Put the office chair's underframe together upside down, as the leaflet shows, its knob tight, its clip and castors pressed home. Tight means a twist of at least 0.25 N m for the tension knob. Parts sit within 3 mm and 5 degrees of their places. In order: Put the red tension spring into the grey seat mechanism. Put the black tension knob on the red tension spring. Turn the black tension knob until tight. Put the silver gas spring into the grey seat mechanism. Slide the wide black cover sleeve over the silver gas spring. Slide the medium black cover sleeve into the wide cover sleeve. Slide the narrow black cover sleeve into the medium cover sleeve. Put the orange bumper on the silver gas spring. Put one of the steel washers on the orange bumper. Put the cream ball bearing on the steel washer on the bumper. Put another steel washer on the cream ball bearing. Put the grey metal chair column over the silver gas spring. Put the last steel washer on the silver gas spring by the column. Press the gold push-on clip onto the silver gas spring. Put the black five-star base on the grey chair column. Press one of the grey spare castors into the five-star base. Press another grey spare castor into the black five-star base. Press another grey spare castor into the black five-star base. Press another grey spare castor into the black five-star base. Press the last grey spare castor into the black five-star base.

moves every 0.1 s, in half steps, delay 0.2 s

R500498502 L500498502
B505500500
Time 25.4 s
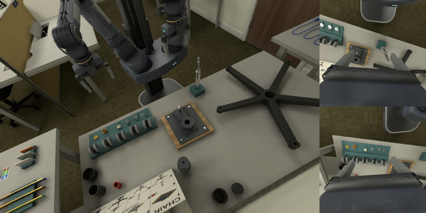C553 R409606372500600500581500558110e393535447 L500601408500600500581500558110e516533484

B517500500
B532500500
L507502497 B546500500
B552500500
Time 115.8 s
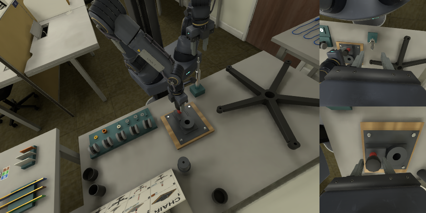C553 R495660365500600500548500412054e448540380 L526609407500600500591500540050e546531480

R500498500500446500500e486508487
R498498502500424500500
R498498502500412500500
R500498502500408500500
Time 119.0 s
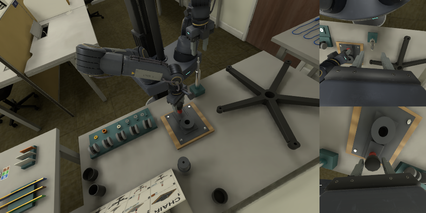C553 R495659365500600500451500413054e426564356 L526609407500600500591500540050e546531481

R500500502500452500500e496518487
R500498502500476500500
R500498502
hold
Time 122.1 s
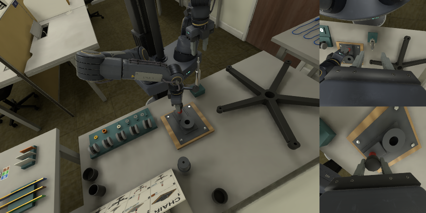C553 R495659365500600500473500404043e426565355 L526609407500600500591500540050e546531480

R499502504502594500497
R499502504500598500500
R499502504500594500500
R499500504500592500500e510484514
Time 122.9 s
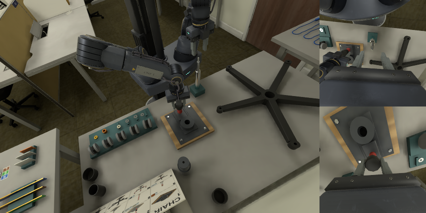C553 R495660365500600499400500505043e431556361 L526609407500600500591500541050e546531480

R497500504500594498500
R497500504500592500500e510488510
R497500504502596500500
R498500502502596500500
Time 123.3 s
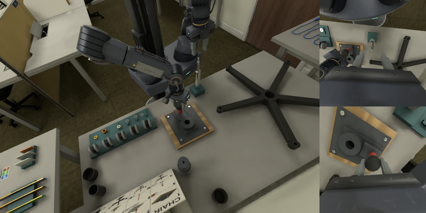C553 R495660365501600499421501561043e433552364 L526609407500600500591500540050e546531481

R498500502500594500500
R498500502500592500500
R497500504502592500500
R497500504502592500500
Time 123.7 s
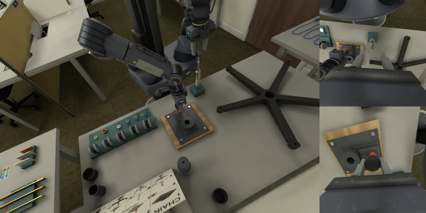C553 R495660365501600499489501599043e437549368 L526609407500600500591500540050e546531480

R497500504502594500500
R497500504502596500500e510492510
R497500504502594500500
R497500506502596500500
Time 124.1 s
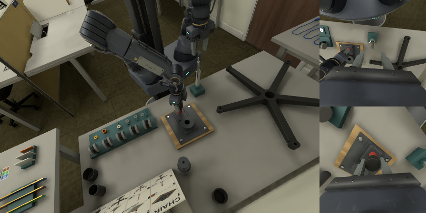C553 R495660365500600499555501584043e439546371 L526609407500600500591500540050e546531480

R497500504500596500500
R498500502500596500500
R498500502500594500500
R498500500500598500500
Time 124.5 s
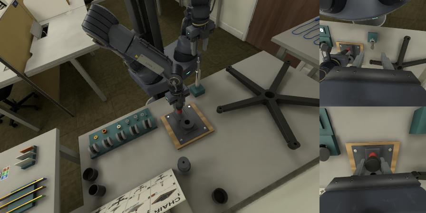C553 R495660365500600500593500537043e442544373 L526609407500600500591500540050e546531480

R498500500500596500500e508494510
R498498500500594500500
R498498502500598500500
R498498502500594502500
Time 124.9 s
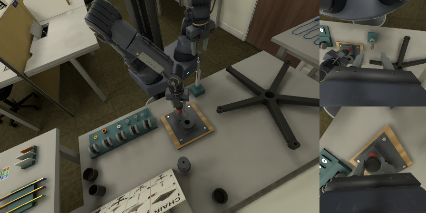C553 R495660365501600500592499462044e445542377 L526609407500600500591500541050e546531480

R496498501500576502500
R496498501500552502500
R496500501500528502500
hold
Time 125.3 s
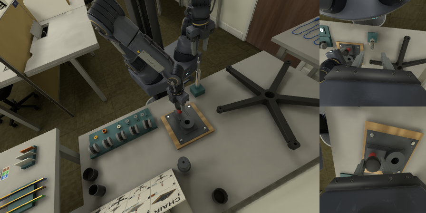C553 R495660365501600500556500417043e447540379 L526609407500600500591500540050e546531481

hold
R498500502500502500500
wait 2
R498500502500502500497
R498500502500502500497
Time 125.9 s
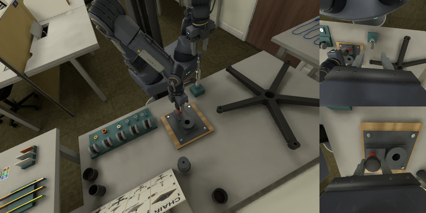C553 R495660365500600500548500412042e448540380 L526609407500600500591500540050e546531481

R498500502500502500504
hold
R498498502500504500500
R496498501500506500500
R496498501500508500500
R498498502500508502500
R497500504500508502500
hold
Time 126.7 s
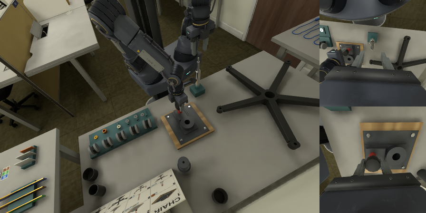C553 R495660365501600500546500411042e448540380 L526609407500600500591500541050e546531481

hold
hold
hold
hold
hold
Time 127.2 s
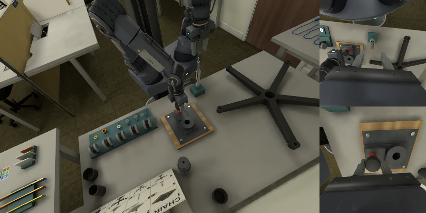C553 R495660365500600500545500410042e448540380 L526609407500600500591500540050e546531481

hold
R498500502500502500518
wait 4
R500498502
hold
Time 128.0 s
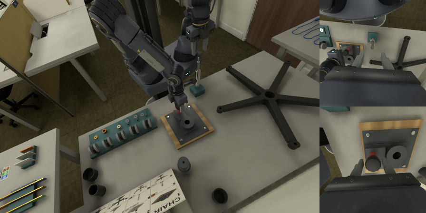C553 R495660365500600500544500410060e448540380 L526609407500600500591500540050e546531481

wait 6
R500498502500500500495
hold
hold
hold
R500500502500500500495
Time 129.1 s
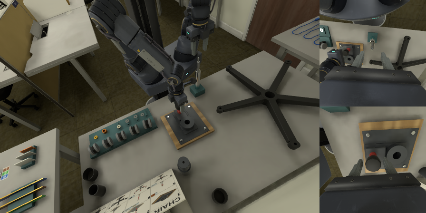C553 R495660365500600500544500410055e448540380 L526609407500600500591500540050e546531480

hold
R500498500500500500495
hold
R500498502500500500495
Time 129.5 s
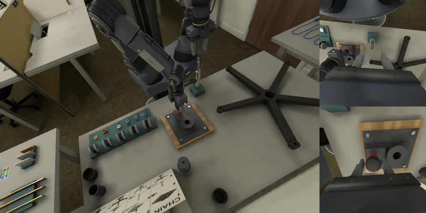C553 R495660365500600500544500410045e448540380 L526609407500600500591500540050e546531481

hold
R497500504500500500495
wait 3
R497500504500504500500
R497500504500510500500
R499500504500516500500
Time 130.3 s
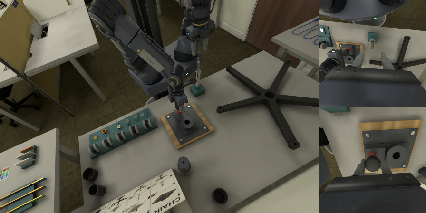C553 R495660365500600500544500410042e448540380 L526609407500600500591500540050e546531481

R497500504500518500500
R497500504500518500500
R495500503502520500500
R495498503502520502500
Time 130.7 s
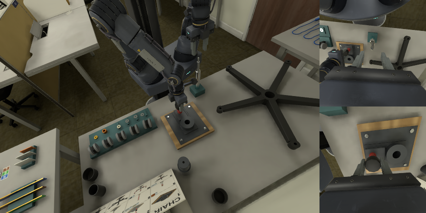C553 R495660365501600500536499407043e448540381 L526609407500600500591500540050e546531481

R495498503500518502500
R497500504500516502500
R497500504502514500500
hold
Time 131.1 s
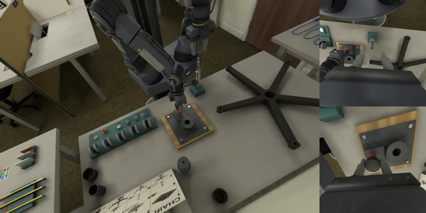C553 R495660365500600499526499404043e449540381 L526609407500600500591500540050e546531481

hold
R495500503
hold
hold
hold
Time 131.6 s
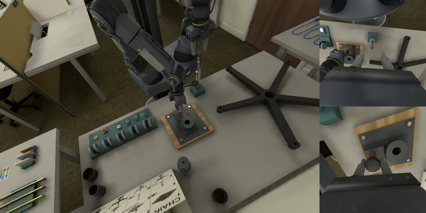C553 R495660365501600500523500403042e449540381 L526609407500600500591500540050e546531481

hold
R495500503500504502518
hold
hold
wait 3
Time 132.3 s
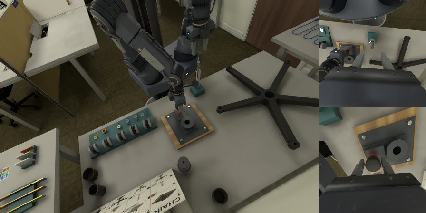C553 R495660365500600500522500402060e449539381 L526609407500600500591500540050e546531481

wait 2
R500496502 L500500502500500500503
R500480502500500500504 L500504502
R498458500 L500508502500500500496
R489436492500498502500 L500512502
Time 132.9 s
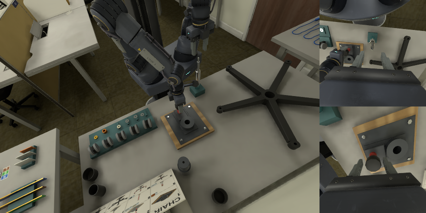C553 R495658365500600500521500402060e448539382 L526609407500600500591500540053e546531480

R479426482499498504506 L500514502500500500491
R458448464496496509500 L500516502
R437478446495494515508 L500516502500500500497
R426498436494494519500 L500516500
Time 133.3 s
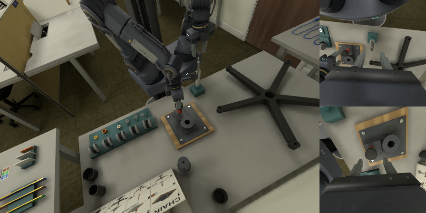C553 R490645361496600498523499403060e439536389 L526612407500600500591500540044e546531479

R420502435494492521500 L498518502
R420504437494492521500e493506484 L498518502
R424504435492492519504 L498516502498500500495
R423506433492492519500 L500516500
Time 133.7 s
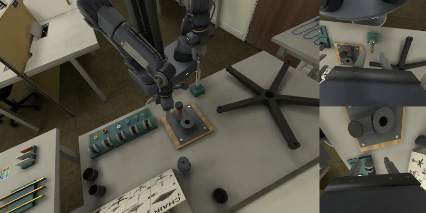C553 R473645347482598494528500404068e437537387 L526616407500600501591500540041e545531478

R426504436492494519500 L500516502500500500500
R422504435492494519500 L500518502
R422504437492492519504 L499516504500500500497
R420508439492494519500 L499516504
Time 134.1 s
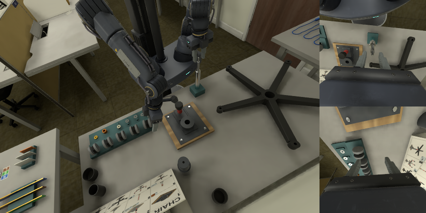C553 R457647333469595489533499406072e437538383 L526620407500600500591500540036e545531476

R421512443492496519500 L500516502
R418514446492496519500 L500516500
R415518452492496519500 L500516502
R413522456491498517500 L499518504
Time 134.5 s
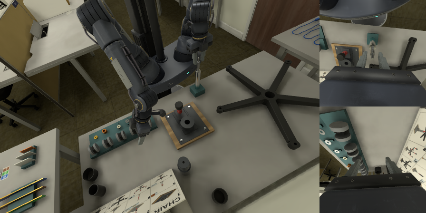C553 R439649320457589483537500407076e438541378 L526624407500600500591500540033e545531475

R414526460491498517500 L500518502500500500503
R414526458491498517500 L500518502
R415526456491498517504e504530458 L502516502
R414524458491498517500 L502516502
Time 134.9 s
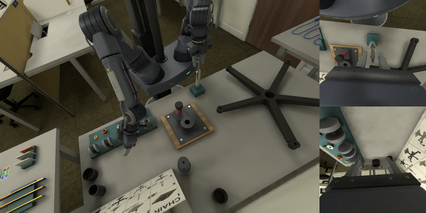C553 R422654311448582478538500408076e439544373 L526627407500600500591500540033e545531473

R414524460491498517500 L500518502500500500503
R416524458491498517500 L500518502500500500495
R414524458493500517505 L500516502498500500494
R416522460493500517500 L499514504
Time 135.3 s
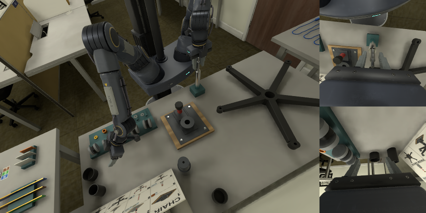C553 R403660302438574473540500408080e440551364 L526632407500600501591500541036e544531471

R423518464491498517497 L497514504
R438516470492498513500e496542469 L500512502
R459512478494498509500 L502510502
R479506490
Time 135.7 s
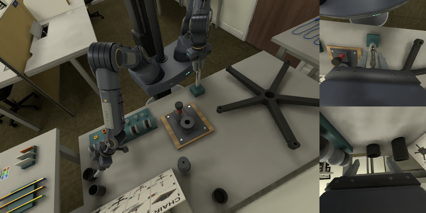C553 R384665293429563469540500408078e440564353 L526635407500600500591500540030e544532469

R494500499
hold
hold
hold
hold
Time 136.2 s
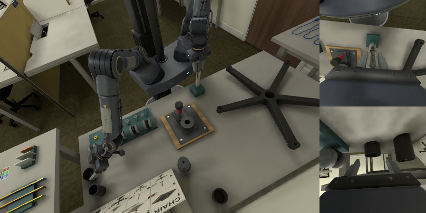C553 R381666291428562468541500409078e440566352 L526636407500600500591500541030e544532468

hold
hold
hold
R502496502
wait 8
L500500500502500500494
hold
L500500500500502502500
L500500502500502502504
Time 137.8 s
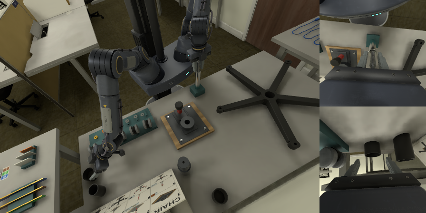C553 R381666291428562468541500409078e440566352 L526636407500600501591500541030e543532467

L500498502500500500500
L502498502
hold
hold
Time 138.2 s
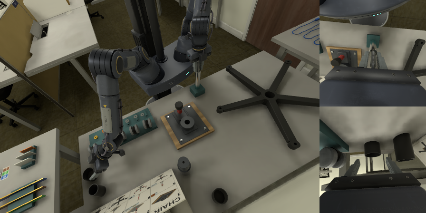C553 R381666291428562468541500409078e440566352 L526636406500600501592500540024e544532467

hold
L500500502500500500493
hold
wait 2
L500498502498500500493
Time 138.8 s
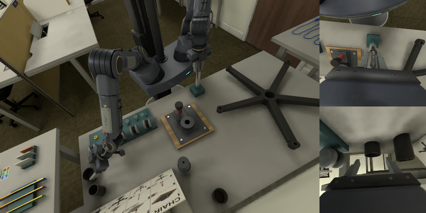C553 R381666291428562468541500409078e440566352 L526636406500600501592500540022e544532467

L500498502498500500493
L501498504500500500494
hold
L500498502500500500495
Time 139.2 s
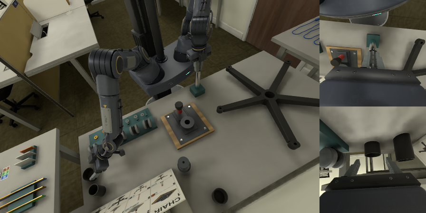C553 R381666291428562468541500409078e440566352 L526636407500600500592500540014e544532468

L500498502
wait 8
L500490502
L499482504
L499470504
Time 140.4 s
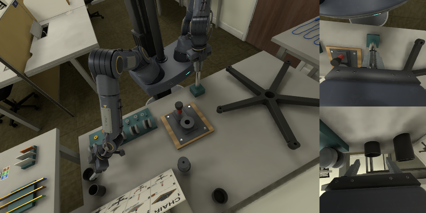C553 R381666291428562468541500409078e440566352 L526636406500600501592500540014e544532468

L499464504
L500460502
L502456500
L502446500
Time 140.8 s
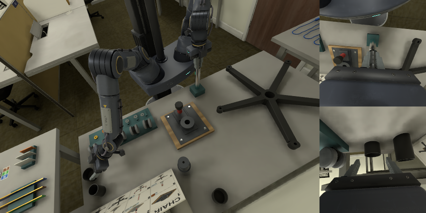C553 R381666291428562468541500409078e440566352 L526629407500600500592500540014e544531472

L500436498
L499434486
L496442469
L491464448
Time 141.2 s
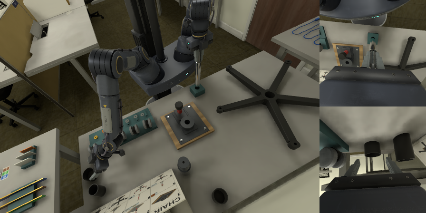C553 R381666291428562468541500409078e440566352 L526617405500600501592500540014e545531476

L488486435
L486498430
L488498431
L489498427
